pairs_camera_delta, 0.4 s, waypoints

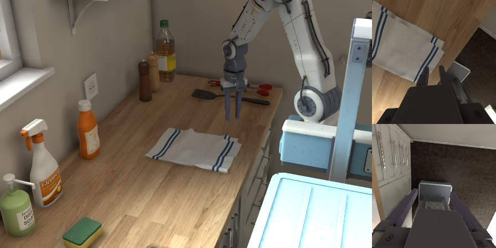R 607 -111 1663, 2 87 50, 94 15 -30, 80. L 158 -28 1669, 2 87 49, 96 -14 22, 24. Camera 1850, -2 -87 -50

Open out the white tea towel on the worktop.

R: position x=+0 y=+0 z=+0 | L: position x=+25 y=+56 z=+63 rotation rx=-0.2 ry=-23.0 rz=-13.0
